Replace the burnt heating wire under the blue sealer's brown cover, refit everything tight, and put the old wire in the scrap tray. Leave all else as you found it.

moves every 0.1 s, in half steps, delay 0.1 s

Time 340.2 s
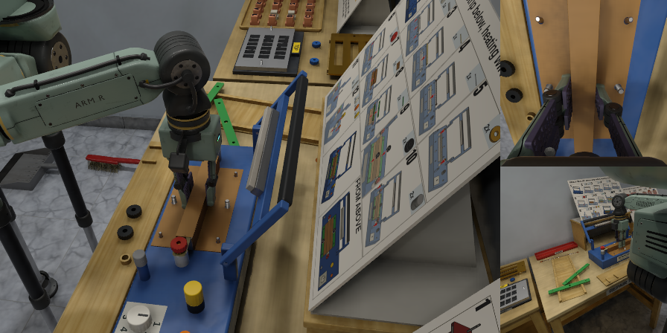C540 R473645403500600500599500485026e386598383

R500490500
R500490500
R500490500
R500490500
R500488500
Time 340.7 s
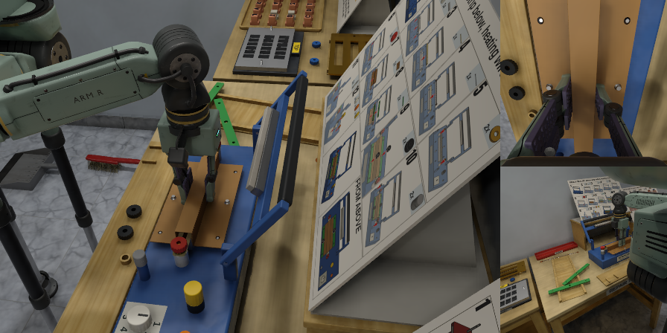C540 R473643403500600500599500485026e386597383

R500488500
R500490498
R500492498
R500494500
hold
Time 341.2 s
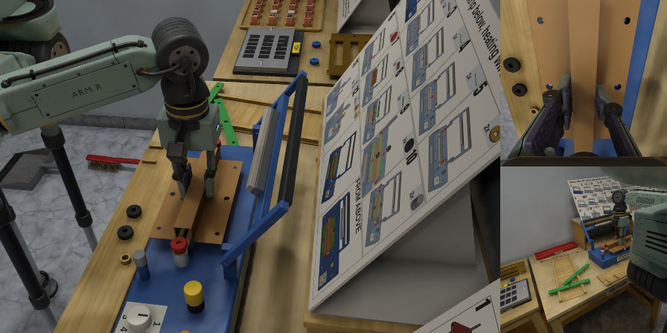C540 R473640402500600500599500485026e386596384

hold
R500496500
R500484502
R500470502
R500460502e503476507
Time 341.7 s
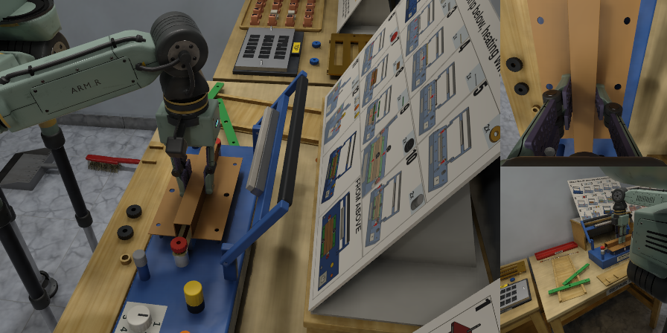C540 R473638403500600500599500485026e386595384

R499456504
R501456513
R505462524
R510476537e519478508
R513490552
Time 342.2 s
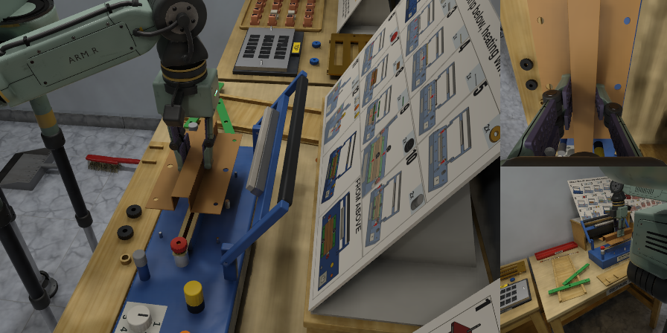C540 R473627407500600499599500485026e388589386

R513496562
R508498565e525484506
R504500564
R504500566
R507500569e530484511
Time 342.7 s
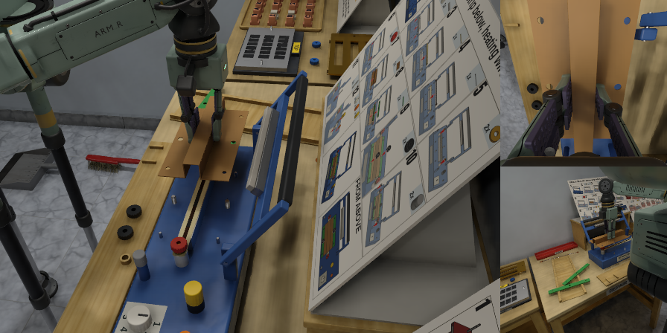C540 R476626424500600499599500485026e395585387

R511500572502500500500
R510500574e540482515
R508498574
R508500574
R512502574500502500500e554496514
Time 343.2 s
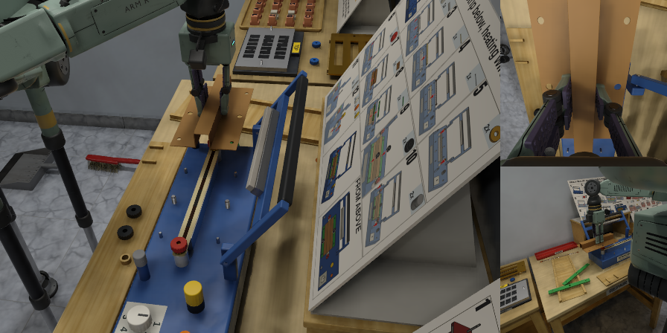C540 R478626444500600500599500485026e405580391

R514502575500504500500e563506514
R514500577502506500500
R513498581502506498500
R513498579500506498500e568508527
R514500577500506500500
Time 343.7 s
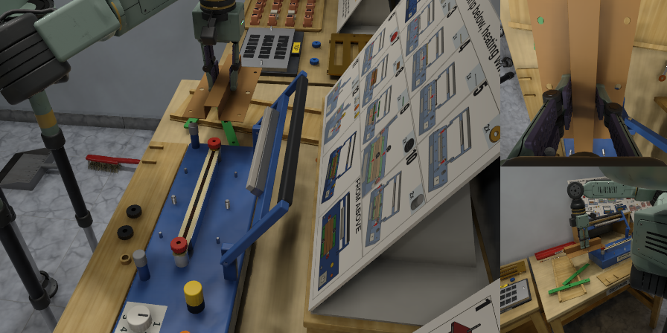C540 R482626465500600500598500481026e422578397

R521506574502506500500
R536514559502506500500e559504538
R553524540500506498500e565532531
R560530524500506498500
R557530512500504498500
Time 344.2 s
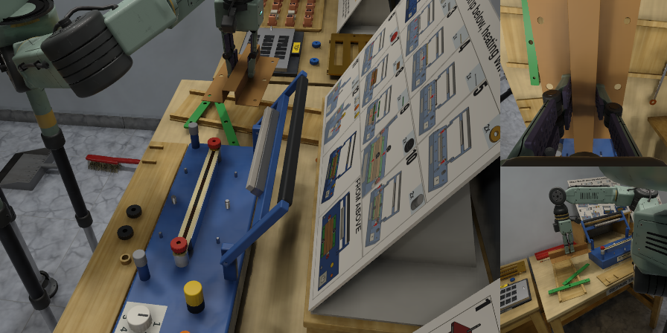C540 R492630481499600500597501475026e440582407

R554530508500504498500
R556532506500506498500
R554530506500506500500
R550528507500504500500
R542534505500502498500e519514514
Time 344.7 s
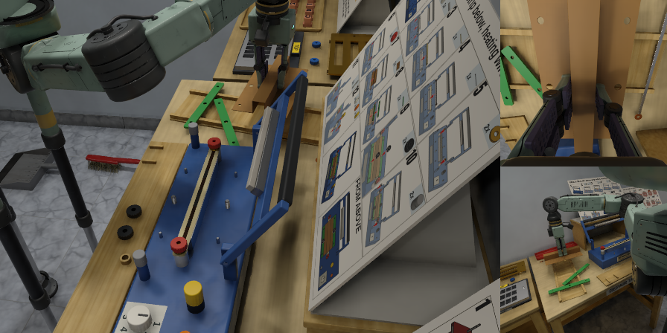C540 R507638483499600500595501470026e451588413

R532540503
R516544500
R506546499
R502542500
R502536500e501512496
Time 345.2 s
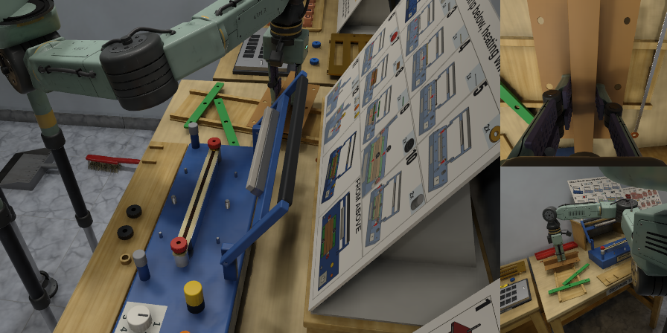C540 R513650484500600500595500469026e455594415

R500522500
hold
hold
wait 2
R500500498
R500502498
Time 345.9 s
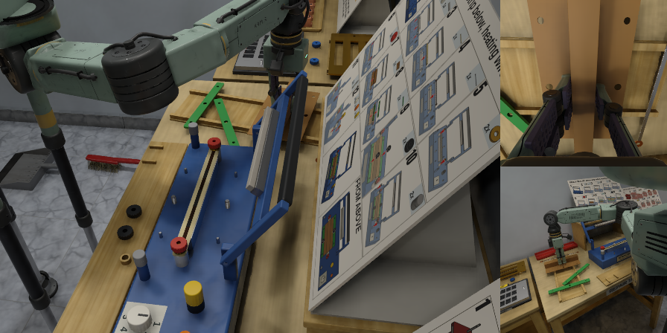C540 R513654484500600500595500470026e455595415

R498504498
R498506498
R498506500
R500506500
R500506500
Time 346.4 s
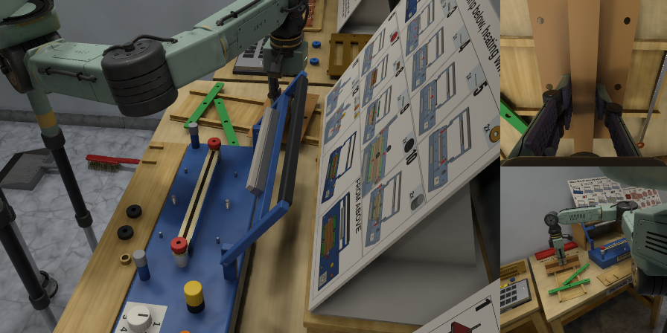C540 R513655483500600500595500470026e455596414

R500506500
R500506500
R500504500
R500504502
R498506502
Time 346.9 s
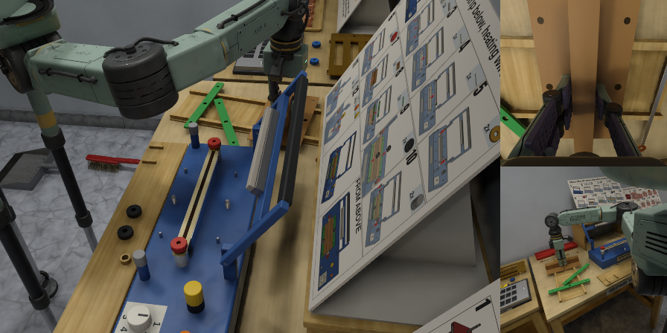C540 R513657483500600500595500469026e455597414

R498506500
R500500500
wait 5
R500500500500500500514
hold
hold
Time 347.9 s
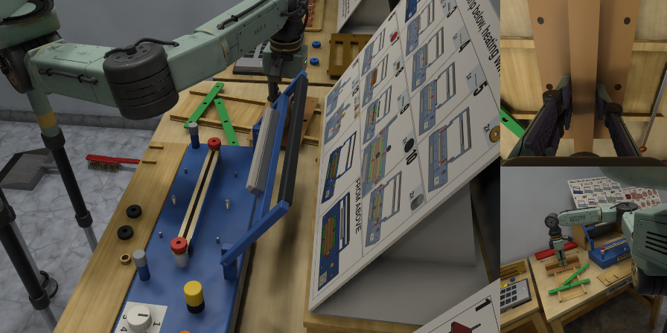C540 R513657484500600500595500469027e455597414

hold
hold
hold
R500488500
R500474500
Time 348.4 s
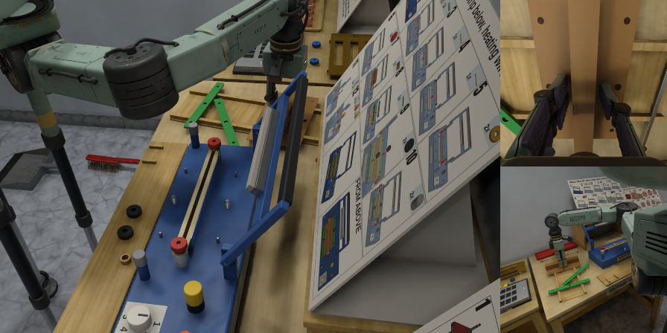C540 R513657484500600500595500469040e455597414

R498466500
R497466497500502500500
R498462498500510500500
R500458500500516500500e495472505
R497456497500524500500
